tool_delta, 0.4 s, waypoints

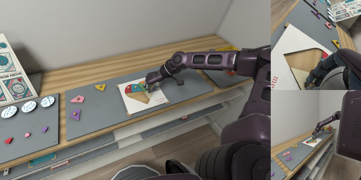R 74 488 379, -6 100 1, -100 -6 -5, 3, tips 13 30 104, 20 44 105, 4 46 105, -9 36 47, -18 35 43. Base. Head -22 52. Camera 527, 0 79 61, 100 0 0

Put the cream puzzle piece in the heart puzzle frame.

R499499501500500500502t500498500i500502500m500502500r500500500l501499501 B500500500
